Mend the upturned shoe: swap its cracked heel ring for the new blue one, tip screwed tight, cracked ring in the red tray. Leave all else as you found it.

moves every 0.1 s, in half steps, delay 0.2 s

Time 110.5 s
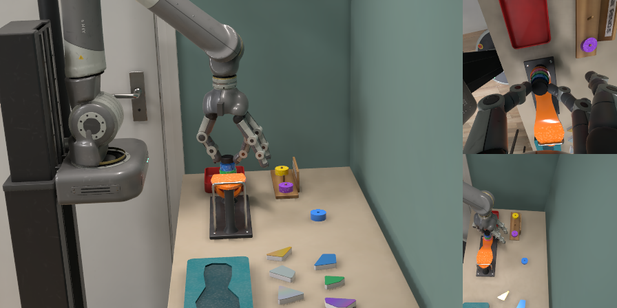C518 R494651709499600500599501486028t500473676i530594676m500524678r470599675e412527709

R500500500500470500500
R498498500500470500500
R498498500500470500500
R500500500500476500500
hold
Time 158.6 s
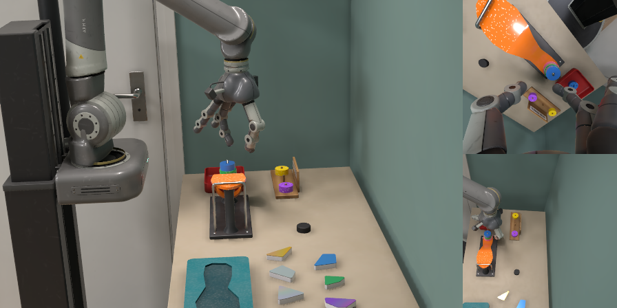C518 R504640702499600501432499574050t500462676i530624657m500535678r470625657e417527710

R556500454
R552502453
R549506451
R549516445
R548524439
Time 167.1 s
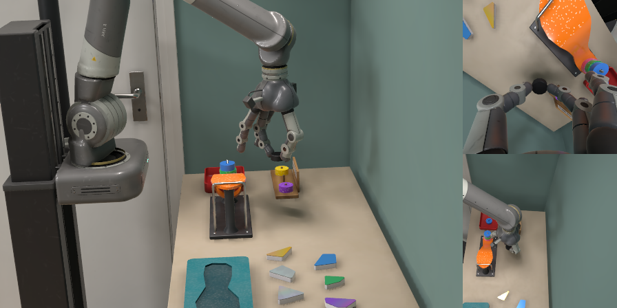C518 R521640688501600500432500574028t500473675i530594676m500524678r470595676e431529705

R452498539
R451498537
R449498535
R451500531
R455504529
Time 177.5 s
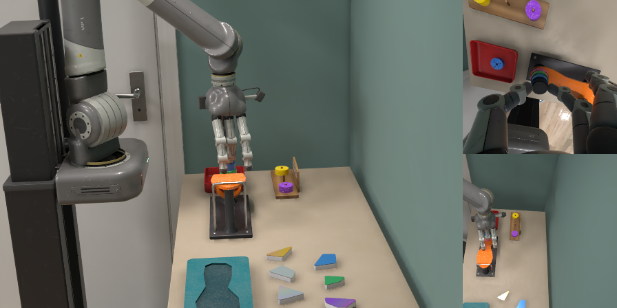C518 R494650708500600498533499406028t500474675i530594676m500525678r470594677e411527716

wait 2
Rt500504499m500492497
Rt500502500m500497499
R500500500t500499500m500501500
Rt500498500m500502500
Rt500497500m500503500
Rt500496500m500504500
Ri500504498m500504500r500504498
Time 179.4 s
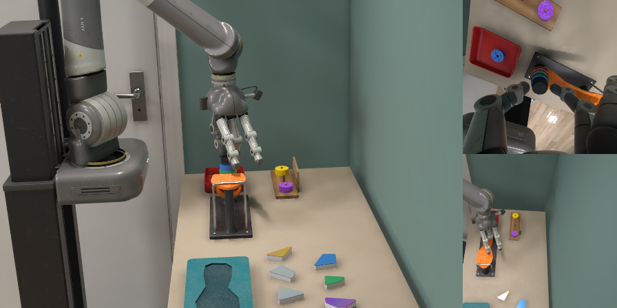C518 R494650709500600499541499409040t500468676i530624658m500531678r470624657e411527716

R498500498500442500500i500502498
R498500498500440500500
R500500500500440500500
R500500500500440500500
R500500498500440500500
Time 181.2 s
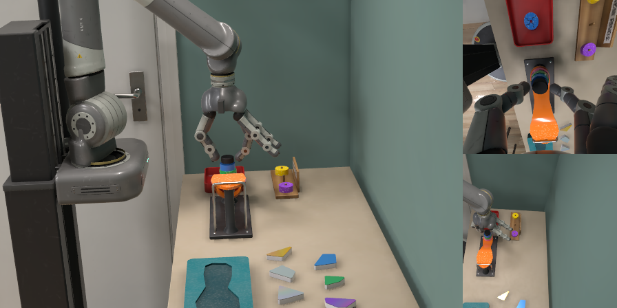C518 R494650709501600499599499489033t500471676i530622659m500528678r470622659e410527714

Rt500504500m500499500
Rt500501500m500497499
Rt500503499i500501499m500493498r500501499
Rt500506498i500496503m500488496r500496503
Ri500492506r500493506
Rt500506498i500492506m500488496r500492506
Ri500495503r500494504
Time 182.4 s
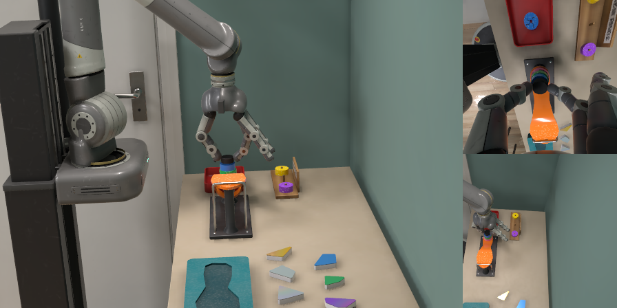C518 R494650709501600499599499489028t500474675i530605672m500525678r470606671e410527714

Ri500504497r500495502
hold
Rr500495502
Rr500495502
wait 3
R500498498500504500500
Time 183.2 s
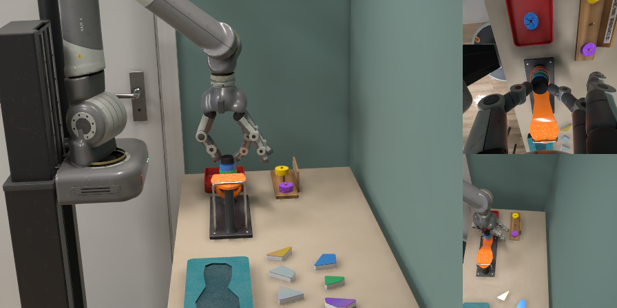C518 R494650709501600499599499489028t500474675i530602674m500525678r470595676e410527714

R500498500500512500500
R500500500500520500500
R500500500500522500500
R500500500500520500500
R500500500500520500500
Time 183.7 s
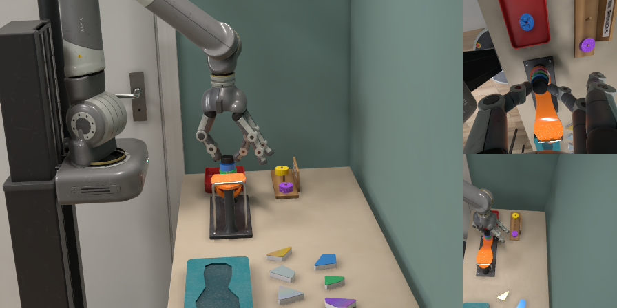C518 R494650709501600499597499476028t500474675i530602674m500525678r470595676e410527714

R500500500500522500500
R500498500500522500500
R500498500500522500500
R500500500500520500500
R500500500500520500500
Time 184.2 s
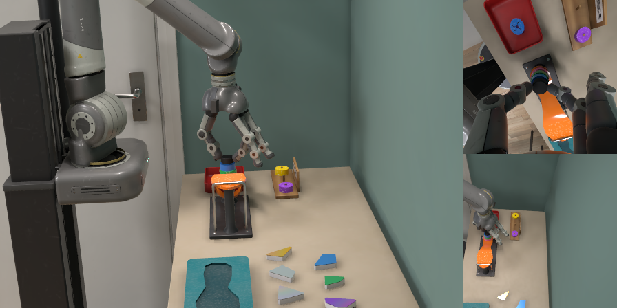C518 R494650709501600499590499457028t500474675i530602674m500525678r470595676e410527714

R500500500500522500500
R500500500500522500500
R500500500500520500500
R500498500500520500500
R500498500500522500500
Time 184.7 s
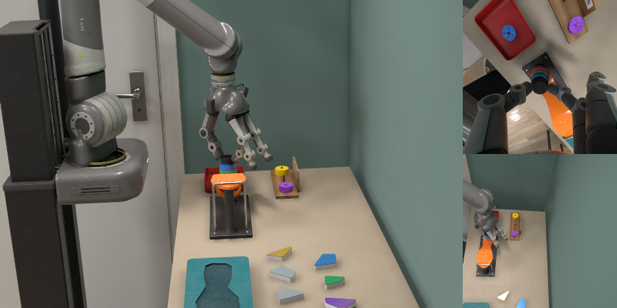C518 R494650709500600499580499440028t500474675i530602674m500525678r470595676e410527714

R500500500500522500500
R500500500500520500500
R500500500500520500500
R500500500500522500500
R500500500500522500500
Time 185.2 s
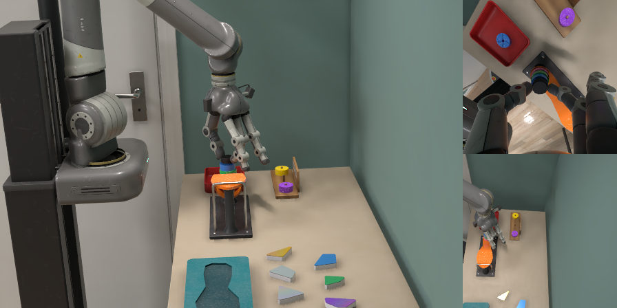C518 R494650709500600499566499425028t500474675i530602674m500525678r470595676e411527715

R500500500500520500500
R500498500500520500500
R500498500500522500500
R500500500500518500500
hold
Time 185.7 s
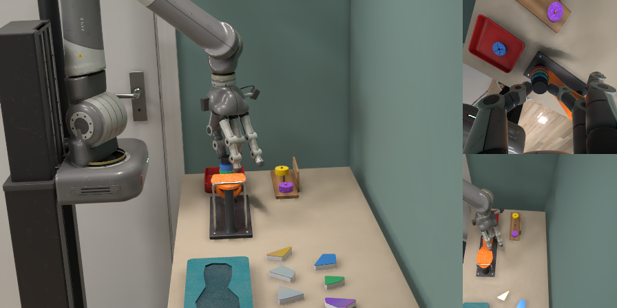C518 R494650708500600499549499413028t500474675i530602674m500525678r470595676e411527715

hold
R500500500500504500500
R500500500500528500500
R500500498500554500500
R500500498500568500500
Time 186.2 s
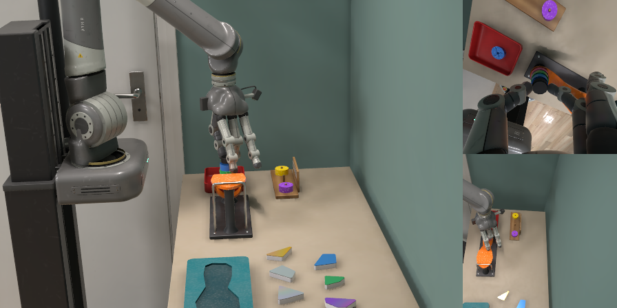C518 R494650708499600499538499408028t500474675i530602674m500525678r470595676e411527715

R500500500500572500500
R500500500500570500500
R500500500500570500500
R500500500500570500500
R500500500500570500500
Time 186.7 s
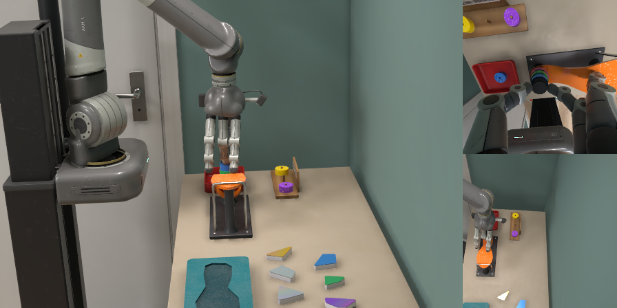C518 R494650708499600499480499402028t500473676i530602674m500524678r470595676e411527716

R500500500500572500500
R500500500500572500500
R500500500500570500500
R500500500500570500500
R500500498498570500500
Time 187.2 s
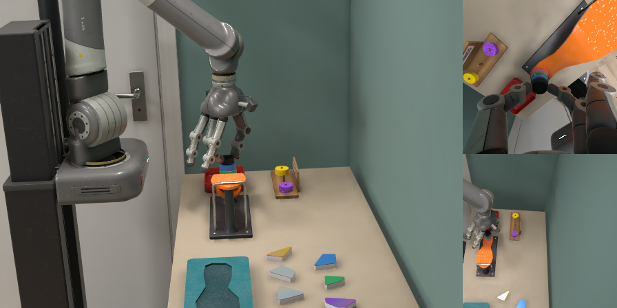C518 R493650708499600500419499442028t500473676i530602674m500524678r470595676e411527717

R500500498498570500500
R500500500500566500500
R500500500500544500500
hold
hold
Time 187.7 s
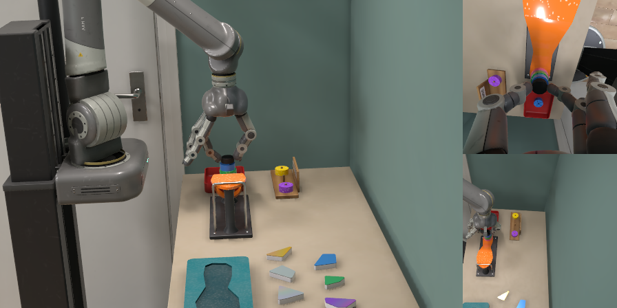C518 R493650708499600501400499497028t500473676i530602674m500524678r470595676e411527718

hold
Rt500504499i500504498m500494499e497498474
Rt500501500i500501500m500499500
Rt500499500m500501500
Rt500497500m500502500
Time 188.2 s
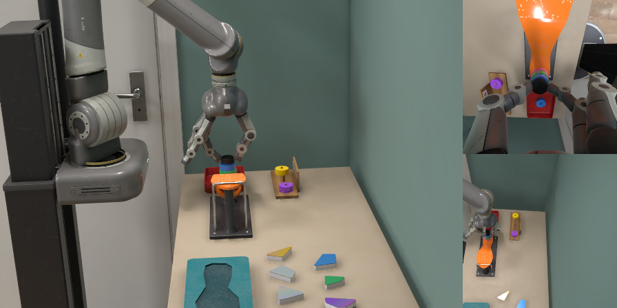C518 R493650708499600501400499498029t500473676i530604673m500525678r470595676e411527715

Rt500496500m500503500
R500500498t500496500m500503500
Ri500510494m500503500r500512494
Ri500511493r500517491
Rt500499500i500516489r500517490
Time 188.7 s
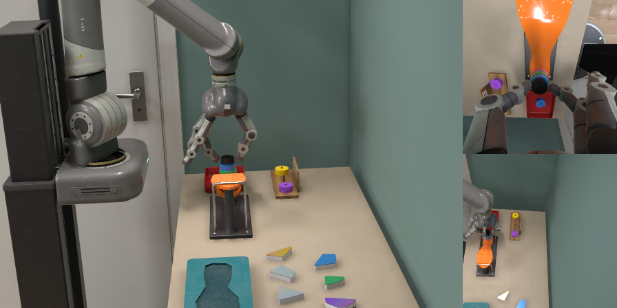C518 R493650708499600501400499498037t500468676i530602674m500529678r470597675e411527715

Ri500510493m500501500r500516489
Ri500513490r500513490
Ri500509492r500510492
Ri500505496
Ri500505496
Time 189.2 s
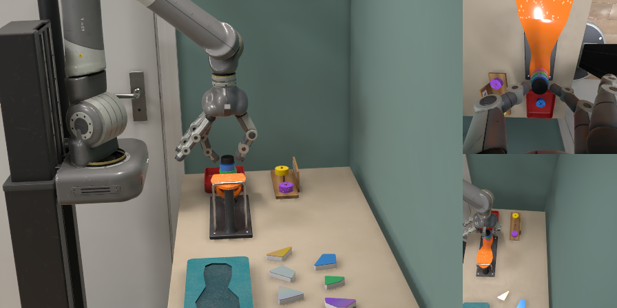C518 R493650708499600500400499498039t500468676i530620661m500530678r470622659e411527715

hold
R500500500500494500500t500498500m500502500r500501499
R500500500500478500500
R500502500500466500500i500503497
R500502500500464500500
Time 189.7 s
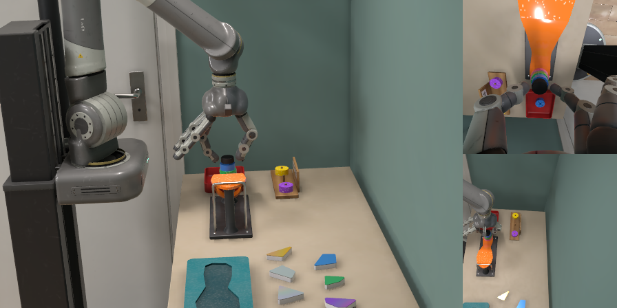C518 R493650708499600500400499491042t500467676i530622659m500532678r470624657e411527715

R500502500502452500500
R500502500502428500500
R500502500500410500500
R500502500500404500500
R500500500502404500500
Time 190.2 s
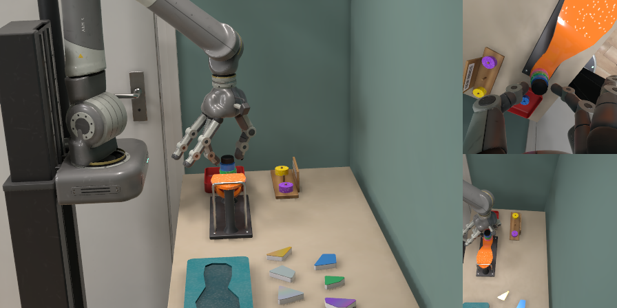C518 R493650708499600500423499437043t500466676i530622659m500532679r470625657e412527714

R500498500502404500500
R502498500500404500500
R502500500500404498500
R500500500502404500500
R500498500500404500500
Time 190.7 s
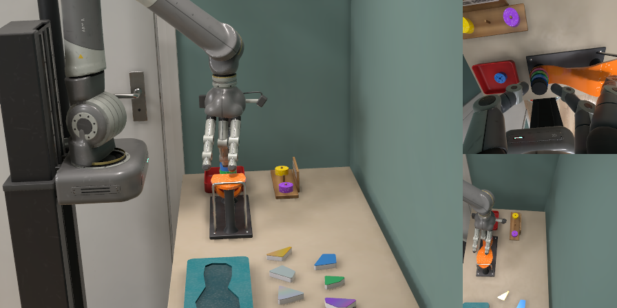C518 R494650708499600500504500400043t500466676i530622659m500532678r470625657e412527712

R500498500500404500500
R500500500500404500500
R500500498502404500500
R500500498502404500500
R500500500500404500500
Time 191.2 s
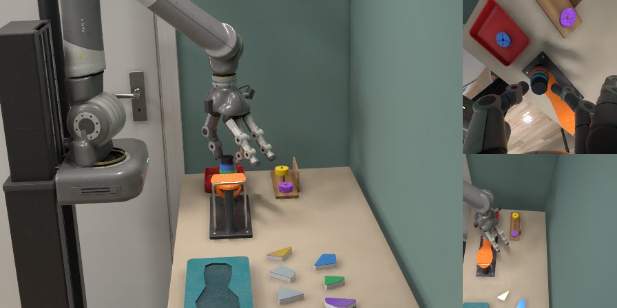C518 R494650708500600500583500444043t500466676i530622659m500532678r470625657e411527711

R498500500500404500500
R498498500500404500500
R500498498500404500500
R500500500500404500500
R500502500500404500500
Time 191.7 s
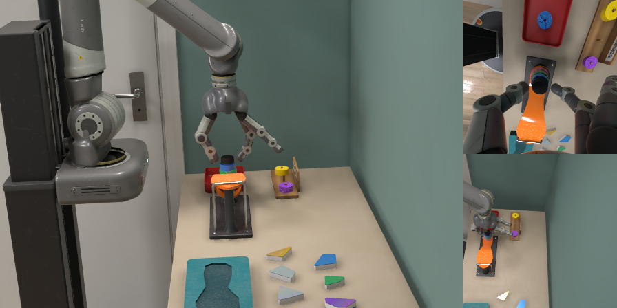C518 R494650709500600500595500532043t500466676i530622659m500532678r470625657e411527710

R500500500500404500500
R500498500500404500500
R500500500500404500500
R500500498502404500500
R500500498502404500500
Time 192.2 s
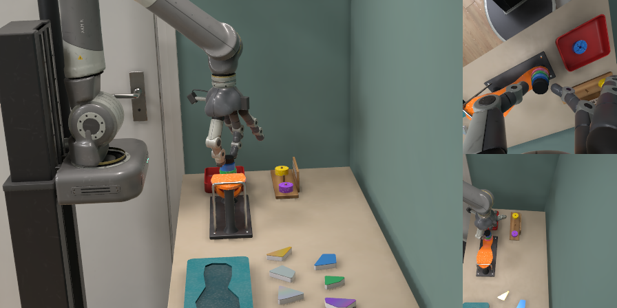C518 R493650709500600500531500595043t500466676i530622659m500532678r470625657e411527709

R500500500500404500500
R500500502500404500500
R500500502500412500500
R500500500500448500500
hold
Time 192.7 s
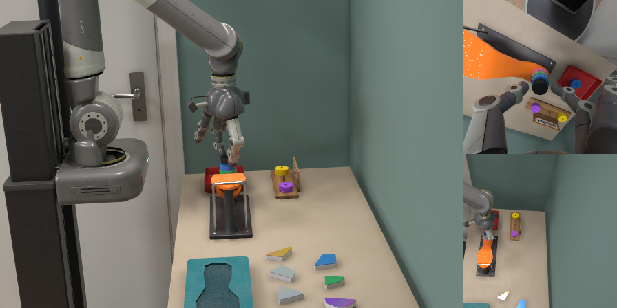C518 R493650709500600501445499583043t500466676i530622659m500532678r470625657e411527708

hold
Rt500501500i500502498m500498500
R500500498500500500500t500505500m500494500
hold
R500500500t500505500i500503497m500494500
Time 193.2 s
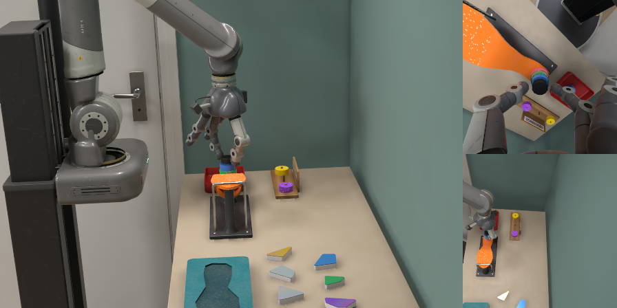C518 R493650709500600501439499579040t500467676i530621660m500530678r470625657e411527708

Rt500505500m500494500
Rt500505500m500499499
Rt500505500m500500499
Rt500502499m500494498r500499501
Rt500504498i500501499m500489497r500496504
Rt500507498i500497503m500485496r500493506
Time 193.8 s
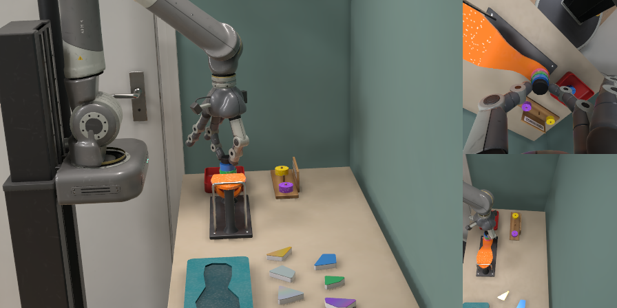C518 R493650709500600501439499579030t500473676i530621661m500527678r470624657e411527708

Rt500507498i500493505r500492506
Ri500492506r500492506
Ri500492506r500492506
Ri500492505r500492505
Ri500495503r500492505
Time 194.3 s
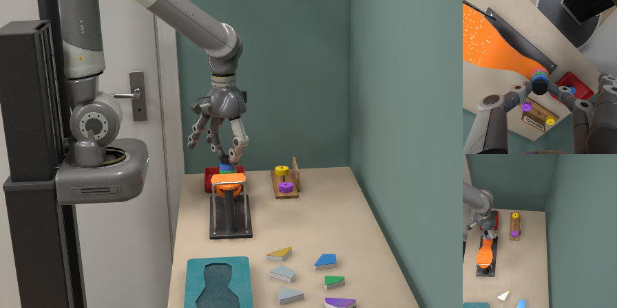C518 R493650709499600501439499579028t500473676i530612668m500525678r470614666e411527708

Rr500492505
Ri500495503r500492505
Rr500492505
Rr500493504
hold
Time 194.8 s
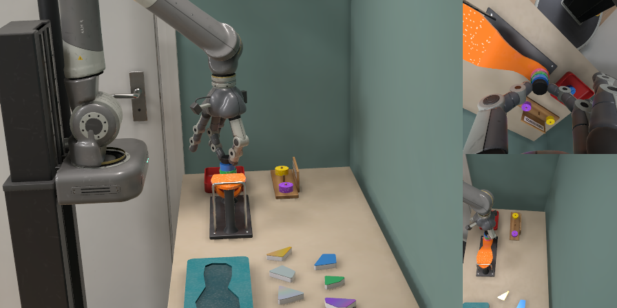C518 R493650709499600501439499579028t500473676i530603673m500525678r470601674e411527708

hold
R500500500500502500500
R500500500500514500500
R500500500500526500500
R500500500500530500500
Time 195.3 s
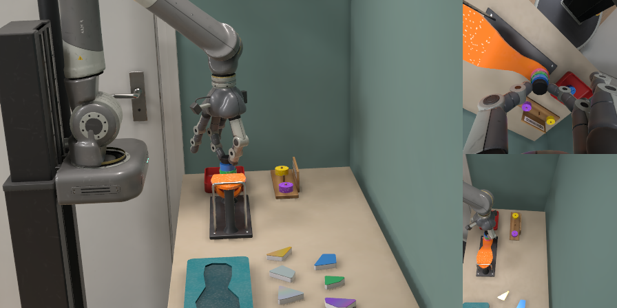C518 R493650709500600501442499582028t500473676i530602674m500524678r470597676e411527708

R500500498500530500500
R500500498500530500500
R500500500500530500500
R500500500500530500500
R500500500500530500500
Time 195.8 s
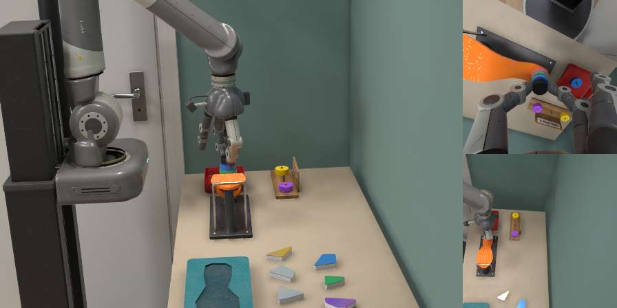C518 R493650709500600501468499595028t500473676i530602674m500524678r470597676e411527708

R500500500498530500500
R500500500498530500500
R500500500500530500500
R500500498500530500500
R500500498500530500500
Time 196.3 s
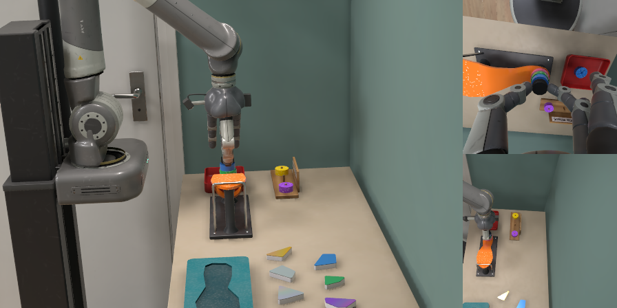C518 R493650709500600500497500600028t500473676i530602674m500524678r470597676e411527709

R500500500500530500500
R500500500500530500500
R500500500500530500500
R500500500500530500500
R500500500500528500500
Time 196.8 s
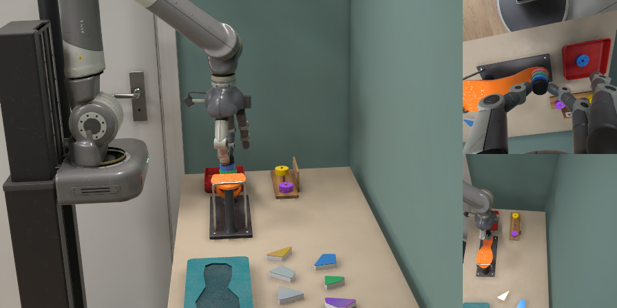C518 R493650709500600500526500597028t500473676i530602674m500524678r470597676e411527709

R500500500500516500500
hold
hold
R500500498500506500500
R500500500500534500500
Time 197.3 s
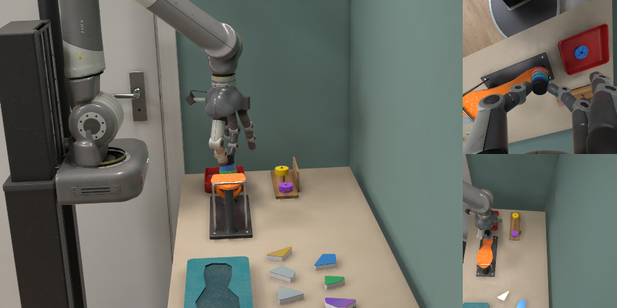C518 R493650709500600500538500593028t500473676i530602674m500524678r470597676e411527709

R502500500500562500500
R502500500500572500500
R500500500500572500500
R500500500500572500500
R500500500500572500500
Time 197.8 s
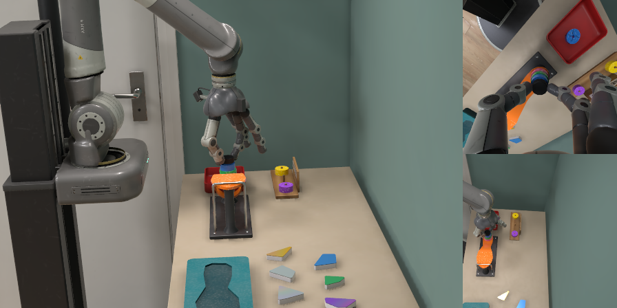C518 R494650709500600500579500561028t500473676i530602674m500524678r470597676e411527710

R500500500500572500500
R500500500500572500500
R502500500500572500500
R502500500500572500500
R500500500500574500500
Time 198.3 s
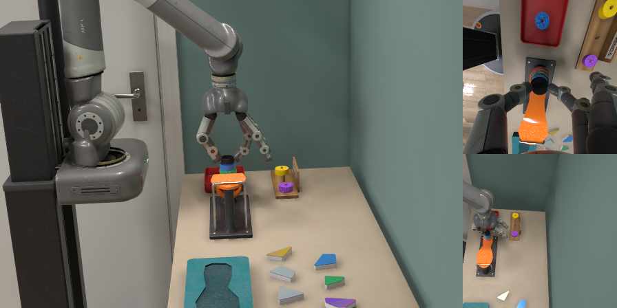C518 R494650709500600500600500503028t500473676i530602674m500524678r470597676e411527710

R500500500500574500500
R500500500500572500500
R500500498500572502500
R500500498500572502500
R502500500498572500500
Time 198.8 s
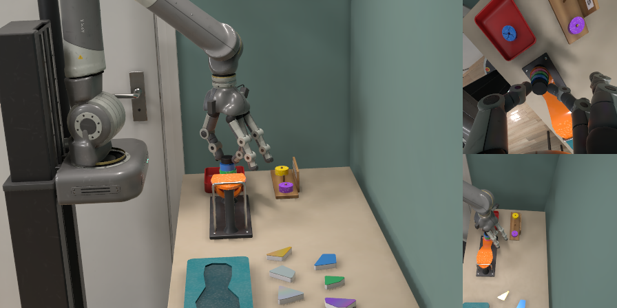C518 R494650709499600500574500432028t500473676i530602674m500524678r470597676e411527711

R500500500498572500500
R491500495500490502500
Rt500507498i500499500m500492498
hold
R489506493i500498501r500499500
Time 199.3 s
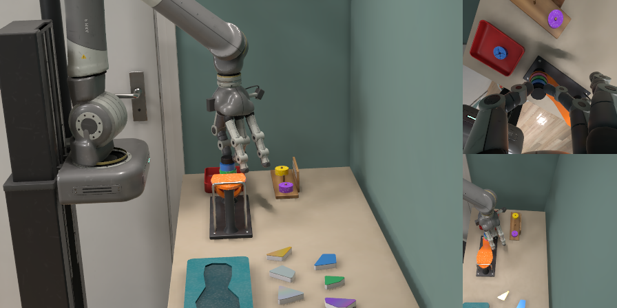C518 R496649709500600500560500420022t500475675i530601674m500520677r470597676e412527711

Rt500505499m500493498r500500499
R498498498500500500500t500503500i500499500m500495499r500502499
Rt500501500i500500499m500498500r500501500
R498502498500498500500t500499500i500501499m500501500
Rt500498500m500502500
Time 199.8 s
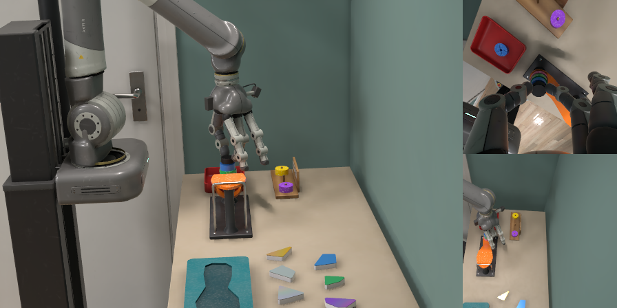C518 R496649709500600500559500419023t500474676i530599675m500520678r470598675e412527711

Rt500497499m500503499
Rt500495500i500502499m500505500r500501499
Rt500494500i500512493m500507500r500514492
Ri500516490r500519488
Rt500499500i500516489r500516490
Ri500513490r500514489
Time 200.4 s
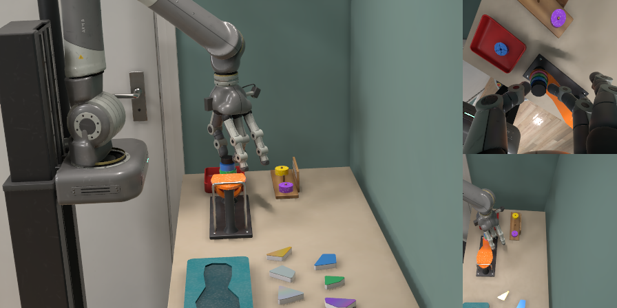C518 R496649709500600500559500419036t500468676i530607670m500527678r470605671e412527711

Ri500509493r500510492
hold
Rr500504497
Ri500501499
hold
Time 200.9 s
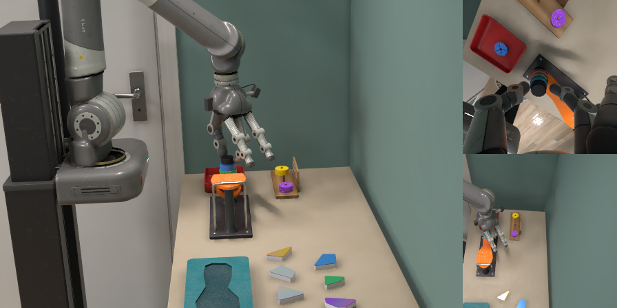C518 R496649709500600500559500420038t500468676i530624658m500529678r470624657e412527711

R500500500500494500500
R498500498500472500500
R496500496500450500500
R494500497500440500500
R496500498500440500500
R498500498500440500500
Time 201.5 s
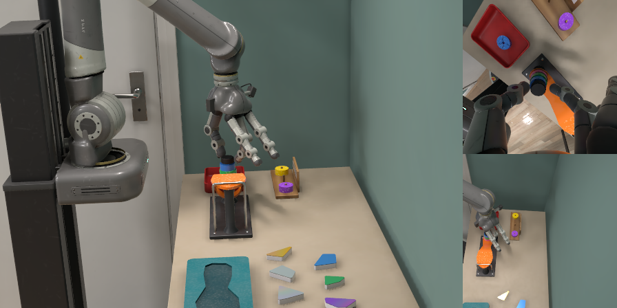C518 R495649709500600500578500438038t500468676i530625657m500529678r470625657e411527711

R498500496500440500500
R498500496502440500500
R498498498502440500500
R500500500500446500500
R500500500500468500500
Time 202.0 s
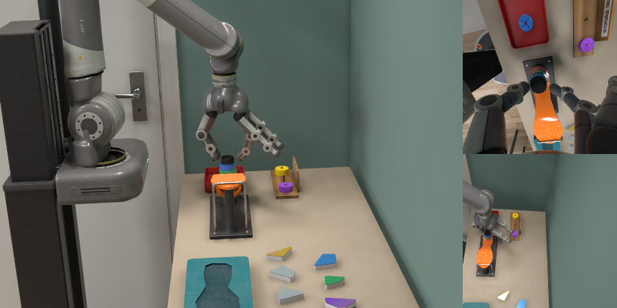C518 R494649708500600501600500491038t500468676i530625657m500529678r470625657e411527710

hold
hold
R498500500
hold
hold
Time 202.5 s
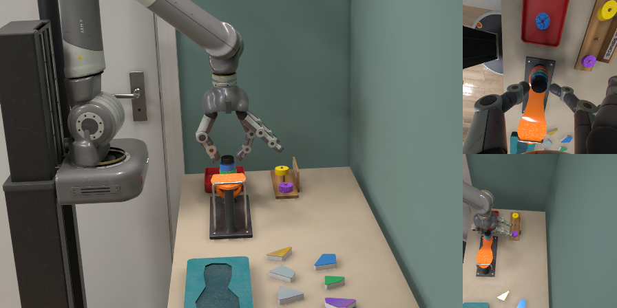C518 R494649708500600501599500511038t500468676i530625657m500529678r470625657e411527710

hold
Rt500505500m500496500
hold
Rt500505500m500496500
Rt500505500m500496500
Rt500500501m500496500
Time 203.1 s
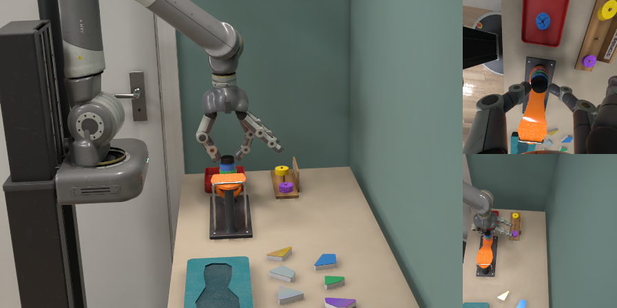C518 R494649708500600501599500511030t500472676i530625657m500526678r470625657e411527710

Rt500501500m500499500
Rt500504498i500497502m500495498r500498501
Rt500507498i500493506m500491497r500494505
Rt500508497i500493506m500489496r500493506
Rt500508498i500492506m500489497r500492506
Ri500492506r500492506
Rt500504499i500492505m500494499r500492506
